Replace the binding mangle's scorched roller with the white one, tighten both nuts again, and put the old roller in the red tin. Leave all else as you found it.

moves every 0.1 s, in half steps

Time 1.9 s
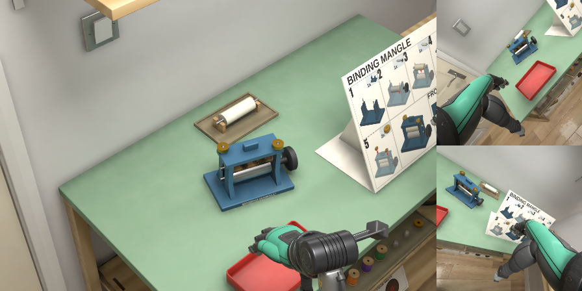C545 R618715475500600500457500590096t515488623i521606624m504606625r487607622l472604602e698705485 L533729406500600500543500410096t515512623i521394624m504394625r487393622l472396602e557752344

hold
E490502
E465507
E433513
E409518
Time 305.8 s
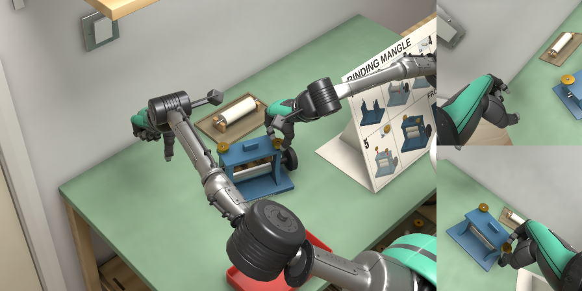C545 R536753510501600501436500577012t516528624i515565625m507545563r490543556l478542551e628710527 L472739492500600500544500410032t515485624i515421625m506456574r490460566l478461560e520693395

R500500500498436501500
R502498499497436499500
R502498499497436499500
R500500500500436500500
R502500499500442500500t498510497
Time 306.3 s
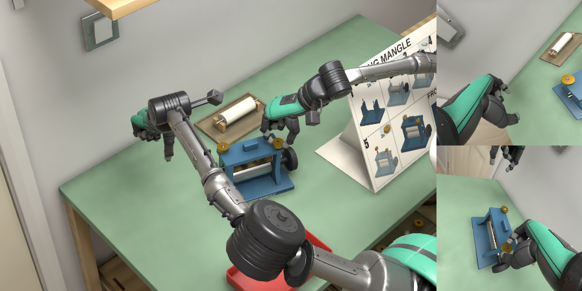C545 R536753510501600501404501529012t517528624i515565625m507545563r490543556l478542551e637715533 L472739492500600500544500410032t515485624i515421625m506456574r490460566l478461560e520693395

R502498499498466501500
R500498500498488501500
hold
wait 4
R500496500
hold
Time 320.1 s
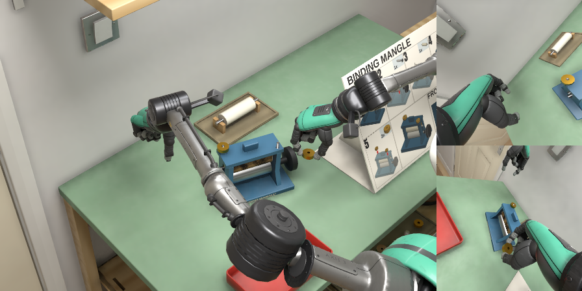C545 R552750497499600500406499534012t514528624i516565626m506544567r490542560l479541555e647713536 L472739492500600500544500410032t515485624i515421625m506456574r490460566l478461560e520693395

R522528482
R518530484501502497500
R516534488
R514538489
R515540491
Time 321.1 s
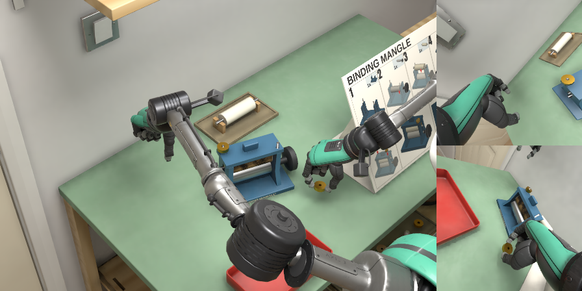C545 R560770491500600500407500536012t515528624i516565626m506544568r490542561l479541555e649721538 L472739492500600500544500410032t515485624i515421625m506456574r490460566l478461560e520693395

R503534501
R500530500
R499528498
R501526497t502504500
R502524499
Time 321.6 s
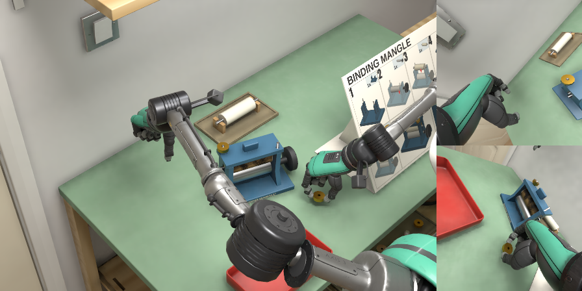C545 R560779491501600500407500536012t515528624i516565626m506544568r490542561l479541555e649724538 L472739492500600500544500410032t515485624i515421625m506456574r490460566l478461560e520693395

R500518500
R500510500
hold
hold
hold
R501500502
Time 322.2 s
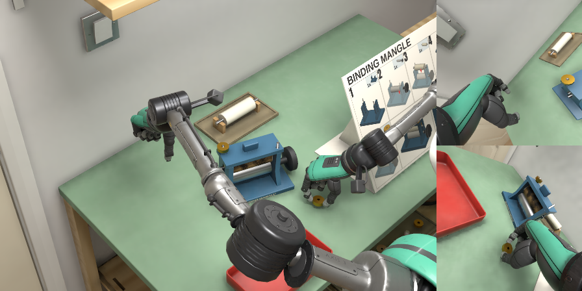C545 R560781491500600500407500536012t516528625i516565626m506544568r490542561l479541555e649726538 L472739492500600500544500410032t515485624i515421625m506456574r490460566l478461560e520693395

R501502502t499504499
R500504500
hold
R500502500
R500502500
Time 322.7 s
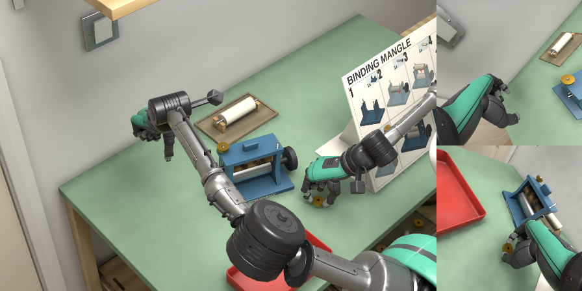C545 R560782492500600500407500536012t515528624i516565626m506544568r490542561l479541555e649726538 L472739492500600500544500410032t515485624i515421625m506456574r490460566l478461560e520693395

hold
hold
R500502500
hold
R502502499
R502502499
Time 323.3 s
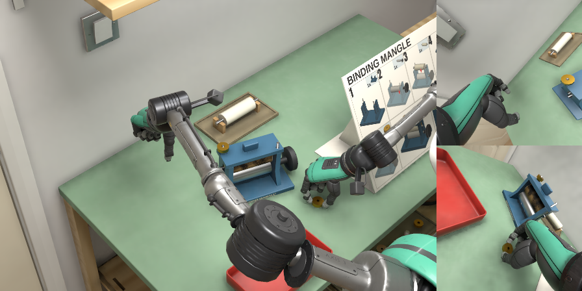C545 R560783492500600501407500536011t515528624i516565626m506544568r490542561l479541555e648726538 L472739492500600500544500410032t515485624i515421625m506456574r490460566l478461560e520693395

R502504499
R500504500
R500498500
hold
hold
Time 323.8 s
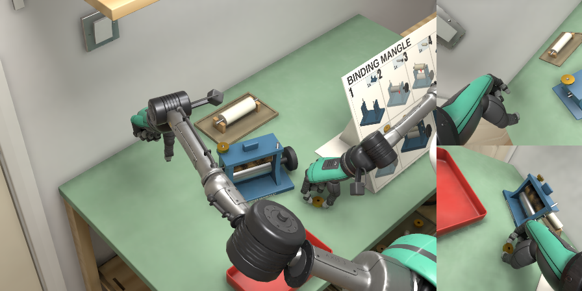C545 R560783491500600501407500536011t515529624i516565625m506544568r490542561l479541555e648726538 L472739492500600500544500410032t515485624i515421625m506456574r490460566l478461560e520693395

hold
hold
hold
Rt500502500i500498500
Rt500501500i500499500
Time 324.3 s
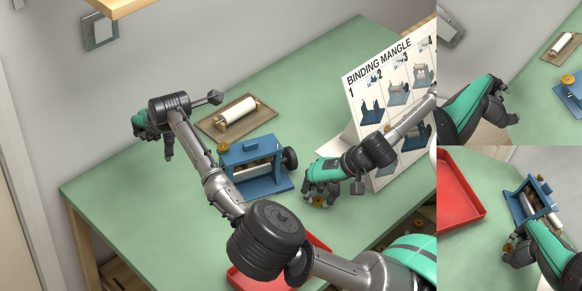C545 R560783492500600500407500536011t515528624i515566626m506544568r490542561l479541555e648726538 L472739492500600500544500410032t515485624i515421625m506456574r490460566l478461560e520693395

Rt500499500i500501500
Rt500498500i500501500
Rt500497500i500502500
Rt500497500i500503500
Rt500493500i500508500m500500502r500500502l500500501
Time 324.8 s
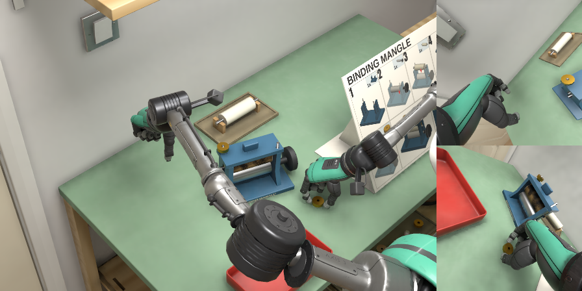C545 R560783492500600500407500536016t515525625i516568626m506544568r490542561l479541555e648726538 L472739492500600500544500410032t515485624i515421625m506456574r490460566l478461560e520693395

Rt500493500r500498503l500499503
Rm500500502r500498503l501498503
Rm500500504r500499503l501499503
Rl500500502
Rm500500503r500500502
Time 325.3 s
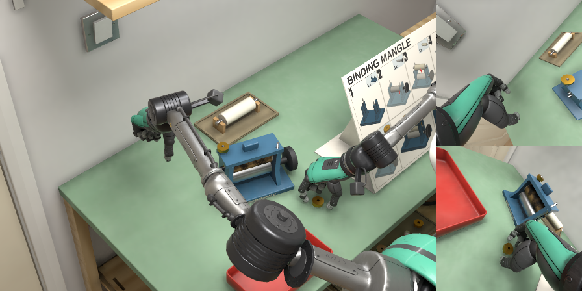C545 R560783492500600501407500536026t515519625i516575626m506544573r490540565l479539559e648726538 L472739492500600500544500410032t515485624i515421625m506456574r490460566l478461560e520693395

hold
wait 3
R500490500
R501480502
R501470502
R503464501
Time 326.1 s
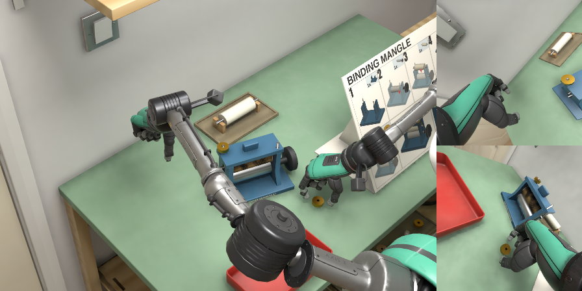C545 R560780492500600501407500536026t515518625i516575626m506544574r490540566l479539559e649725538 L472739492500600500544500410032t515485624i515421625m506456574r490460566l478461560e520693395

R500460500500502500500
R498456501500504500500
R497456502500508500500
R492456503498510501500
R492460503498512501500
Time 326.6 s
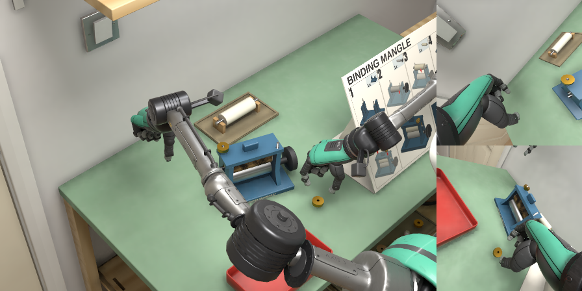C545 R559768492500600500409500541026t515518625i516575626m506544574r490540566l479539559e648720537 L472739492500600500544500410032t515485624i515421625m506456574r490460566l478461560e520693395

R492464503500514500500
R492470503500514500500
R492476503500512500500
hold
hold
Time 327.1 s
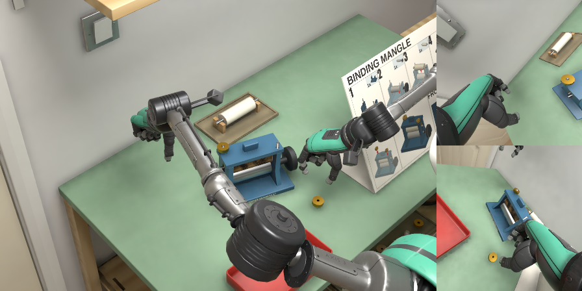C545 R557762493500600500413500550026t515518625i516575626m506544574r490540566l479539559e645716536 L472739492500600500544500410032t515485624i515421625m506456574r490460566l478461560e520693395

hold
hold
R499498498 L497496495500498500500
L492490486501494502500
L486484478504492502500
L481480469507488503500
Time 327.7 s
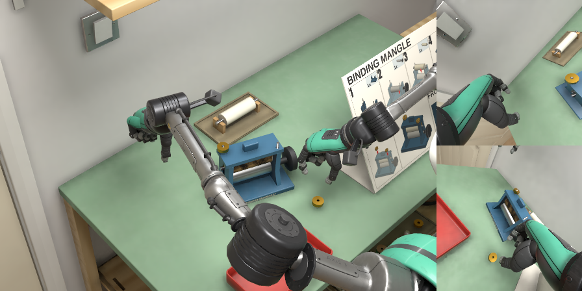C545 R557761493500600500413500550026t515518625i516575626m506544574r490540566l479539559e645716536 L469737489499600502548502412032t515485624i515421625m506456574r490460566l478461560e520693393

L477476463507484503500
L472470454507482503500
L469468446508480502500e509488454
L469466439513476502500
L471466434515474502500
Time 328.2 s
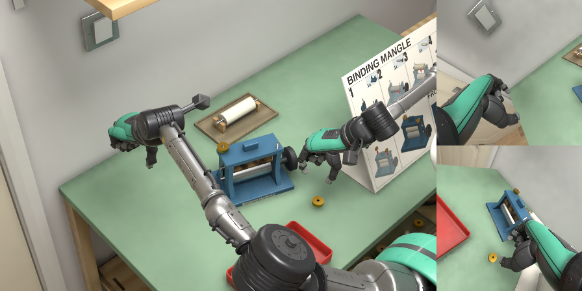C545 R557761493500600500413500550026t515518625i516575626m506544574r490540566l479539559e645716536 L462729475496599511564511424032t515485624i515421625m506456574r490460566l478461560e522690381

L470470429519472500500e517500436
L475472429520472497500
L480476430523472495500
L486480436527474495500e517520428
L494488440531476493500
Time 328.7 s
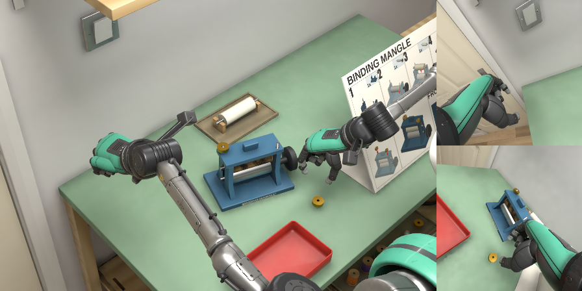C545 R557761493500600500413500550026t515518625i516575626m506544574r490540566l479539559e645716536 L456723458494595531581523446032t515485624i515421625m506456574r490460566l478461560e526694362

L502492450531478490500e517538436
L508502460534480486500e514548442
L510506470534484486500
L510512478531488485500e506566456
L506524480525492484500
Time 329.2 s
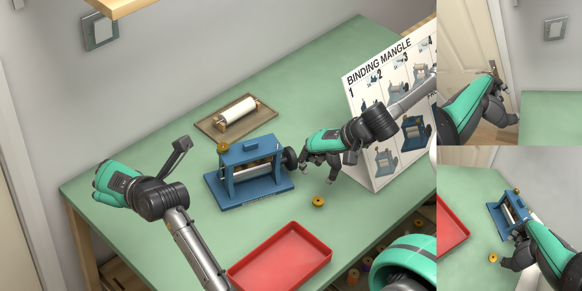C545 R557761493500600500413500550026t515518625i516575626m506544574r490540566l479539559e645716536 L458723450497583555590526465032t515485624i515421625m506456574r490460566l478461560e529708347

L502536485518494484500e496574482
L499550494511498484500e487576498
L499558506504504483500
L504564521498510485500e476576526
L513566539492514486500e473570540
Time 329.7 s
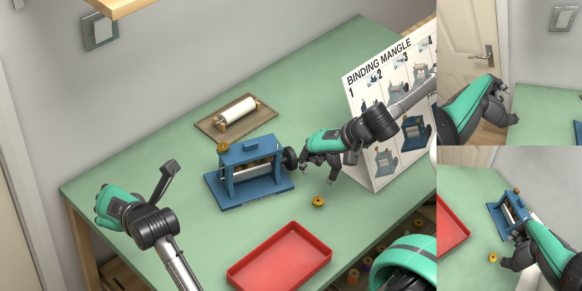C545 R557762493500600500413500550026t515518625i516575626m506544574r490540566l479539559e645716536 L459738452511578561593514465032t515485624i515421625m506456574r490460566l478461560e526729347

L525554562489520490500e468560555
L536544577489524493500e468548567
L548534588487528498500e468538574
L556520594485530502500e471522579
L562512596483532506500e472510583
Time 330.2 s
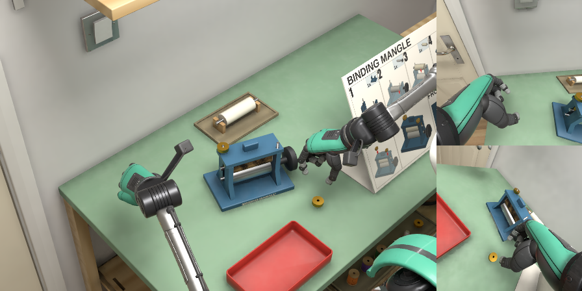C545 R557761493500600500413500550026t515518625i516575626m506544574r490540566l479539559e645716536 L471748473527584546582505443032t515485624i515421625m506456574r490460566l478461560e518741365

L564498595483532511500e476496583
L567494588481530514500e478488582
L567482581480530517500e483476579
L566480572481528519500e487472574
L561474564482526521500e493466568
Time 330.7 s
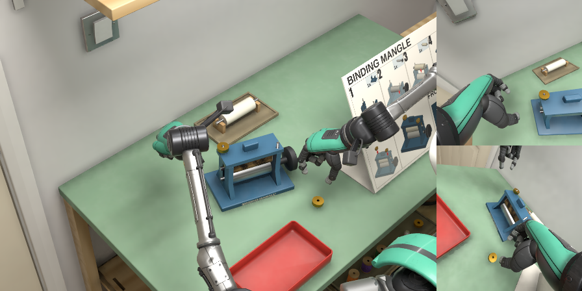C545 R557761493500600500413500550026t515518625i516575626m506544574r490540566l479539559e645716536 L488746494524594523562504422032t515485624i515421625m506456574r490460566l478461560e512736387

L556476552482522521500e496464561
L549474545482520521500
L544476536485518521500e502464548
L538476531487514520500
L530478521487512517500e506466532
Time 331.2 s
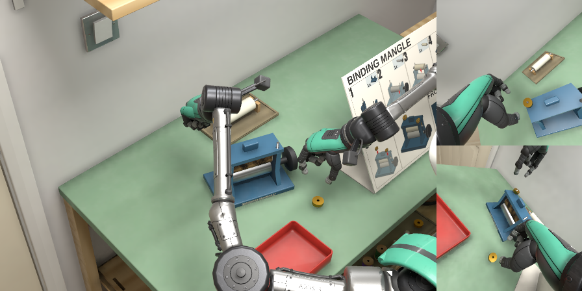C545 R557761493500600500413500550026t515518625i516575626m506544574r490540566l479539559e645716536 L499740504508600506548501412032t515485624i515421625m506456574r490460566l478461560e512727401

L525482517490510514500
L519484512493506511500
L512492509494504509500e503484512
L506494506497502507500
hold
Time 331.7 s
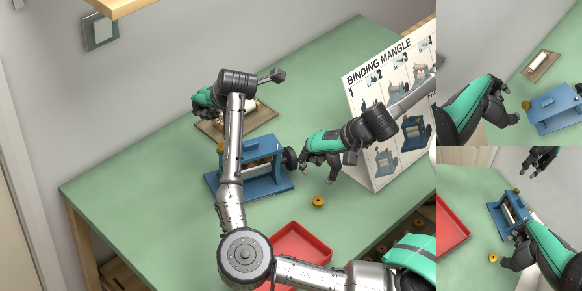C545 R557762493500600500413500550026t515518625i516575626m506544574r490540566l479539559e645717536 L502737506500600500544500410032t515485624i515421625m506456574r490460566l478461560e513722406

L502496499
hold
hold
L503506501500504500500
L504512502500508500500
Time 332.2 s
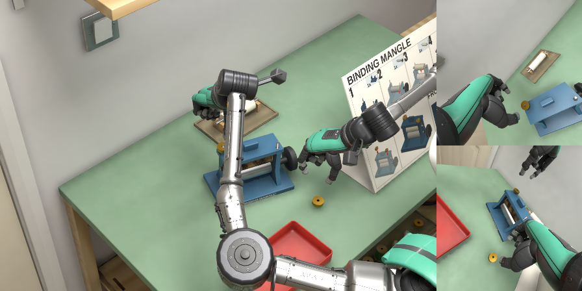C545 R557761493500600500413500550026t515518625i516575626m506544574r490540566l479539559e645716536 L502738506500600500542500409032t515485624i515421625m506456574r490460566l478461560e513722406

L506516501499510498500t500493500i501507500r500500499l500500499
L504518500499512498500t500498500i500502500
L506522501500512500500t501490499i501510499m500500499
L507526503500512500500t500502500i500499500m500500501l501500500
L506528501500510500500m500500501r500500501
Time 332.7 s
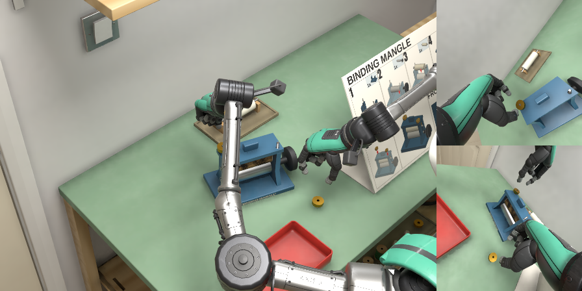C545 R557761493500600500413500550026t515518625i516575626m506544574r490540566l479539559e645716536 L504744507500600499533499405024t515480624i516426625m506457574r490460566l479461559e513725405

L503526501500508500500t499504501
L501526502
L501526502
L500524500
L500522500
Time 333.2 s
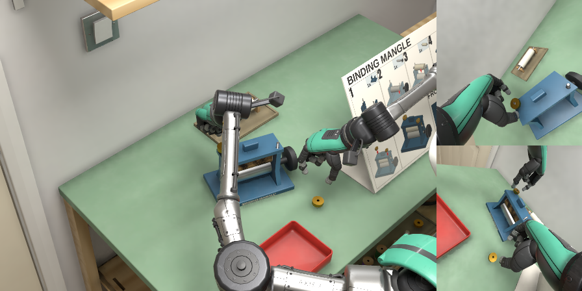C545 R557761493500600500413500550026t515518625i516575626m506544574r490540566l479539559e645716536 L504750507500600499530499405028t515483625i515424625m506456574r490460566l479461559e513728404

L500518500
L501514497
hold
L500502500
hold
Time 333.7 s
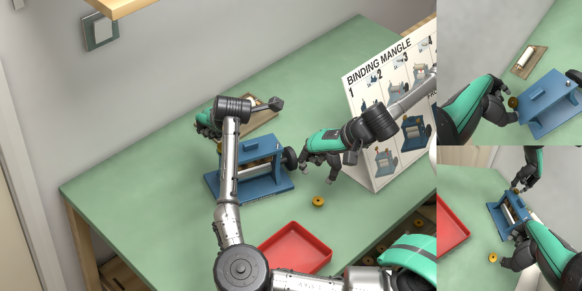C545 R557761493500600500413500550026t515518625i516575626m506544574r490540566l479539559e645716536 L504753507500600500530500405028t515483625i515424625m506456574r490460566l479461559e513730403

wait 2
L502500499
hold
L503502501
L503502501
L503502501
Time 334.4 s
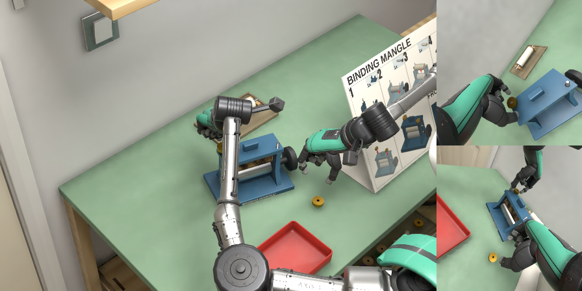C545 R557761493500600500413500550026t515518625i516575626m506544574r490540566l479539559e645716536 L504754507500600500530499405028t515483625i515424625m506456574r490460566l479461559e513730403

L500502500
hold
L499502498
L500502500
L502502499
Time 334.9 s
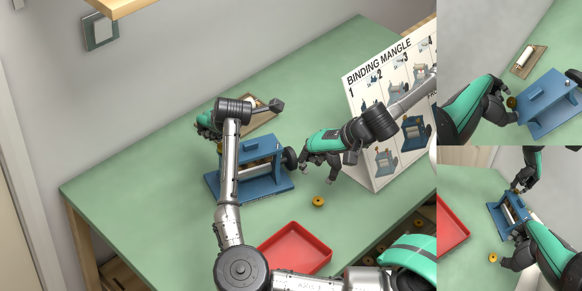C545 R557761493500600500413500550026t515518625i516575626m506544574r490540566l479539559e645716536 L504754507500600500530500405028t515483625i515424625m506456574r490460566l479461559e513730403

L503502501
L500504500
L500500500t501500499
hold
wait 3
Lt500500501
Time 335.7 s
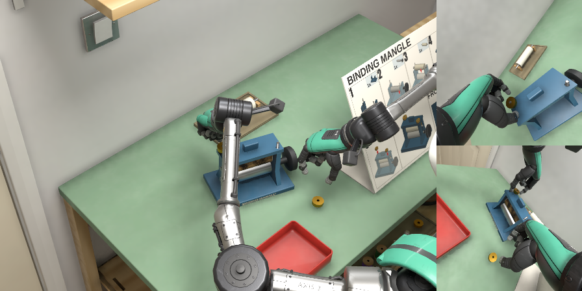C545 R557761493500600500413500550026t515518625i516575626m506544574r490540566l479539559e645716536 L504754507500600500530500405028t515483624i515424625m506456574r490460566l479461559e513731403

Li500501500
Lt500496500i500504500
L501498497t500495500
Lt500496500i500502500
Lt502481496i502518496m500500498r500499498l500500499
L500498500t504464487i505535487m500500497r500500497l500500497
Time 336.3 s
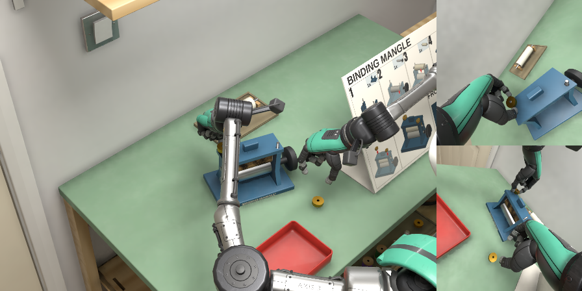C545 R557761493500600500413500550026t515518625i516575626m506544574r490540566l479539559e645716536 L504754507500600499530499405012t516472623i516434624m506456573r490460565l479461559e513731403

Lt499503501i499497501m500500501r499500500l500500501
Lt499507502m500500502r500500501
Lt499508501i500491502r500500502l500500502
Lt499500500i500499500
Lt500492500i500506500
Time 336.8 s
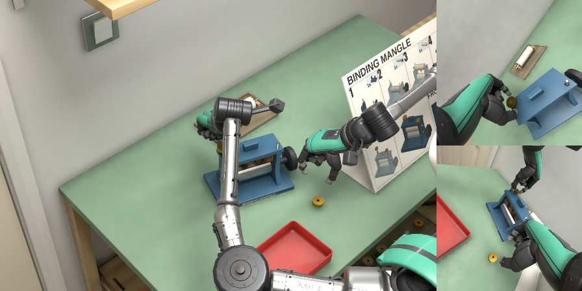C545 R557761493500600500413500550026t515518625i516575626m506544574r490540566l479539559e645716536 L504754507500600500530500405019t515477625i515429626m506456574r490460566l479461560e513730403

Lt500493500i500506500
Lt500494500i500505500
Lt500499500i500506500
Lt500497499i500503499
Lt501493498i501507498m500500499r500500499l500500499
Lt501488497i501511497m500500497r500500497l501500497
Lt502487497i502512497
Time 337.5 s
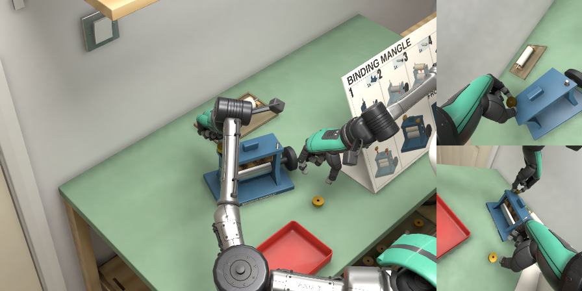C545 R557761493500600500413500550026t515518625i516575626m506544574r490540566l479539559e645716536 L504754507500600499530499405012t515472625i515435625m507456573r490460565l479461559e513730403

Lm500500497r500500497l501499497
Lm500500497r500500497l501500497
Lm500500497r500500497l500500498
Lm500500497r500500497l500500498
hold
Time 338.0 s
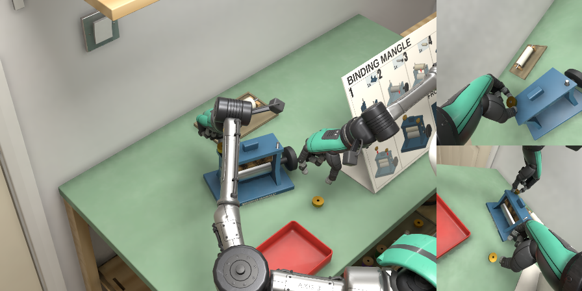C545 R557761493500600500413500550026t515518625i516575626m506544574r490540566l479539559e645716536 L504754507500600500530500405011t515472625i516435626m507456568r490460560l479460554e513730403

Lm500500497r500499497l500499498
hold
Lm500500497l500499498
Lm500500497r499499499
hold
hold
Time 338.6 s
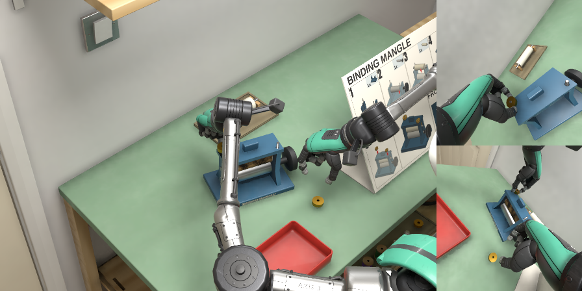C545 R557761493500600500413500550026t515518625i516575626m506544574r490540566l479539559e645716536 L504754507500600500530500405011t515472625i516435626m507456563r490459557l478459552e513730403

Lm500499499r500499499l500499499
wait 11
L500500500500496500500
L500500500500486500500
L502498499500474500500
L502498499500468500500
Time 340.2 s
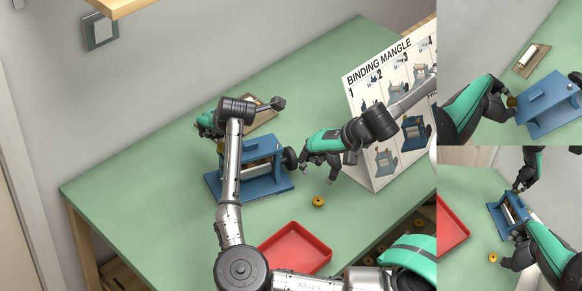C545 R557761493500600500413500550026t515518625i516575626m506544574r490540566l479539559e645716536 L504754507500600500539500408012t515472625i516435626m507455563r490458556l478458551e513730403

L500500500500468500500
L500500500500468500500
L502500499500468500500
L500500500500468500500
L500500500498470501500
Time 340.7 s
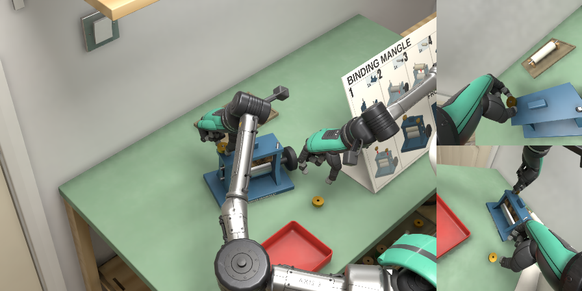C545 R557761493500600500413500550026t515518625i516575626m506544574r490540566l479539559e645716536 L504754507501600500562500422012t515471625i516435626m507455563r490458556l478458551e513729406

L500498500498470501500
L501500502500468500500
L500500500500468500500
L500498500500468500500
L500500500498468501500
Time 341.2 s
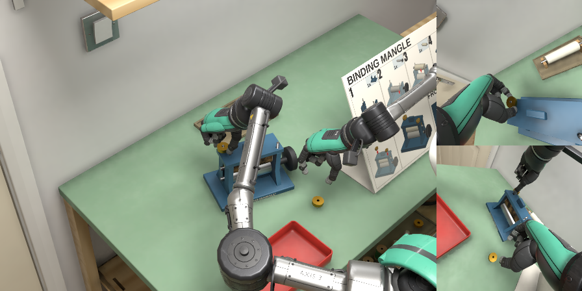C545 R557761493500600500413500550026t515518625i516575626m506544574r490540566l479539559e645716536 L504754507501600500583500445012t515472625i516435626m507455563r490458556l478458551e514728411

L502500499498468501500
L500500500500468500500
L500500500500468500500
L500498500498468501500
L501500502498472501500
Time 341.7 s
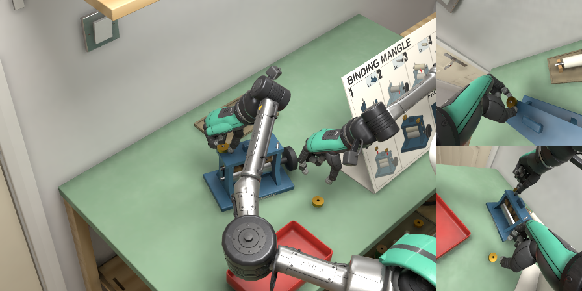C545 R557761493500600500413500550026t515518625i516575626m506544574r490540566l479539559e645716536 L504754507500600500596500472012t515472625i516435626m507455563r490458556l478458551e517728418

hold
L500498500500496500500
hold
hold
L500500500500492500500
